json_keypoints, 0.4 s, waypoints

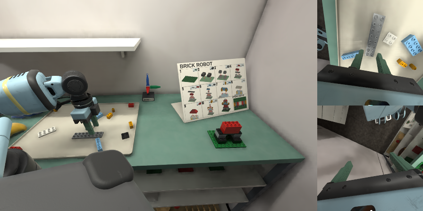R 270 -310 326, 0 0 -100, 0 100 0, 110. L 234 534 54, 0 0 -100, 62 79 -1, 39. Base. Head 48 34. Camera 193 66 425, 55 62 -56, 75 -66 0
{"right": {"points": [270.1, -310.0, 445.8, 270.1, -375.0, 325.9, 270.1, -245.0, 325.8]}, "left": {"points": [234.2, 534.5, 174.4, 251.8, 557.0, 54.2, 215.6, 510.9, 54.5]}, "base": [0.0, 0.0, 0.000], "head": [0.845, 0.594]}

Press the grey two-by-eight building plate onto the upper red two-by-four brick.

{"right": {"points": [270.2, -310.1, 446.0, 270.2, -375.3, 326.0, 270.2, -245.3, 325.9]}, "left": {"points": [217.6, 552.0, 168.5, 234.8, 575.0, 48.4, 198.6, 528.9, 48.7]}, "base": [0.1, -0.1, 0.000]}
